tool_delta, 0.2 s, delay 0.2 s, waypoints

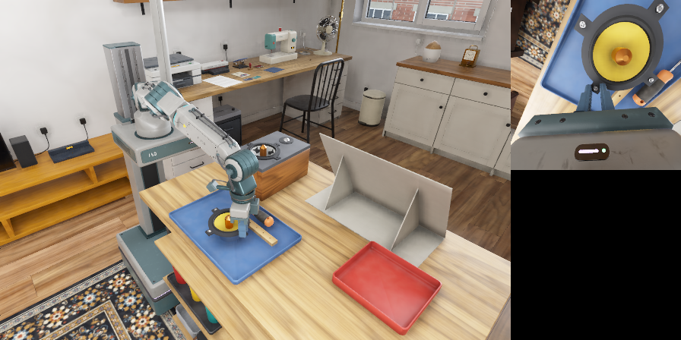R -36 644 694, 0 100 0, 17 0 99, 15. Base. Camera 718, 0 53 85, 100 0 0

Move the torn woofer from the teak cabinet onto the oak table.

R501500490500500500529 B500500500
